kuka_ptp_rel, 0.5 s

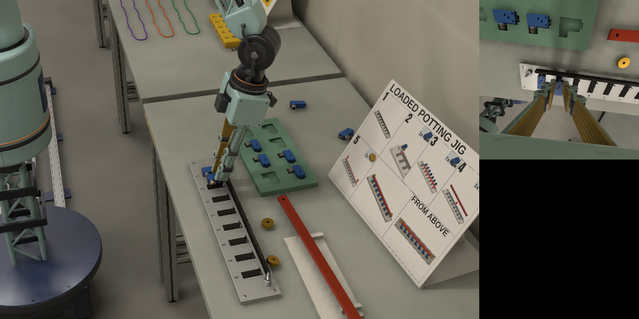R joints 42 51 100 -14 42 -30, 540 -535 918, -25 1 -97, -1 -100 -1, 20. Torso joints 227. Base. Camera 179 -1823 1957, 24 76 -60, 96 -29 2

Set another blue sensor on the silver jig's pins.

PTP_REL {A1 -0.02, A2 0.28, A3 -0.04, A4 -0.07, A5 -0.21, A6 0.11}
GRIP(8.5)
